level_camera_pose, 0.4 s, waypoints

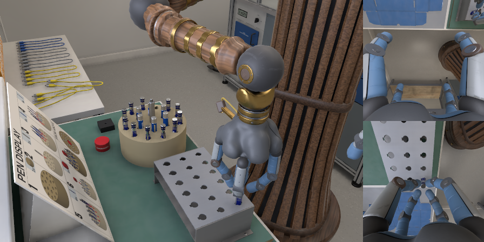R 142 521 530, 0 100 1, 95 0 -33, 23, tips 0 -21 179, 21 0 179, 0 21 179, -22 0 179. L 396 334 382, 0 100 0, -95 0 32, 195, tips 0 110 179, 110 0 179, 0 -110 179, -110 0 179. Camera 1482, 1 56 83, 100 -1 0
R535630382500600501595500467023t500500500i500500500m500500500r500500500 L599583345500600500405500532195t500500500i500500500m500500500r500500500

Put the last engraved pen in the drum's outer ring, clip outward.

R535637382500600500595500467023t500501500i500500499 L599584345500600500405500532195
